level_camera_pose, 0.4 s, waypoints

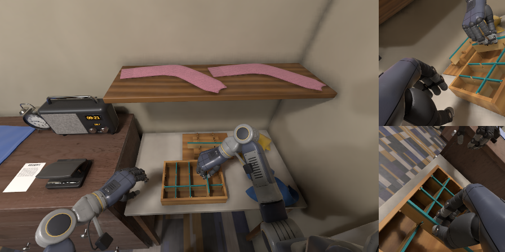R 68 586 312, -6 100 -3, -98 -7 -18, 0, tips 16 38 124, 21 51 125, 5 50 124, -13 48 121, -28 49 109. L -170 536 246, 27 88 39, -50 47 -72, 29, tips 15 -25 124, 21 -69 125, 4 -69 125, -12 -70 122, -28 -72 109. Base. Head -3 44. Camera 1473, 0 70 71, 100 0 0
R517646328494600497402493482000t500500500i500500500m500500500r500500500l500500500 L458634311527588539450547428029t500500500i500500500m500500500r500500500l500500500 B500500500 E500500

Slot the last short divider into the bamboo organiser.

R517647328t499537480i497474486m500490494r501496498
